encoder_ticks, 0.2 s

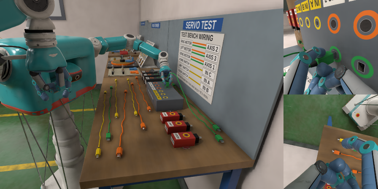R joints 78 76 -42 116 -70 110 153, 376 -302 1087, 0 0 -100, 0 100 0, 0, tips 0 26 79, 32 0 123, 0 32 123, 15 0 93. L joints 52 88 -68 86 151 -50 -40, 498 412 913, 35 -69 -63, -82 10 -56, 0, tips 0 -25 80, 21 0 127, 0 -16 126, 15 0 95. Torso joints 407. Base. Camera 721 -563 1256, -35 85 -39, 93 38 0
2937,2910,1568,3371,1249,3302,3788,0,0,26,79,32,0,123,0,32,123,15,0,93,2641,3052,1275,3027,3771,1480,1588,0,0,-25,80,21,0,127,0,-16,126,15,0,95,407,0,0,2048

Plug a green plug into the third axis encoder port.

2937,2910,1567,3371,1248,3302,3788,0,0,23,84,32,0,123,0,32,123,18,0,85,2618,3047,1304,3026,3755,1477,1598,0,0,-23,85,8,0,122,0,-3,121,19,0,86,407,0,0,2048
